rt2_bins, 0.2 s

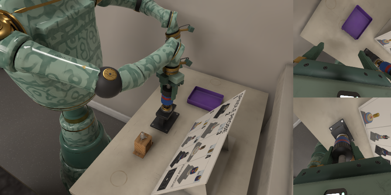R 441 101 169, 0 0 -100, 88 -47 0, 52. L 430 343 200, 33 7 -94, 24 -97 1, 110. Base. Camera 587 -573 755, -25 70 -67, 94 35 1

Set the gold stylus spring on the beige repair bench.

0 128 128 137 128 128 128 159 128 128 128 128 128 128 0 128 128 128
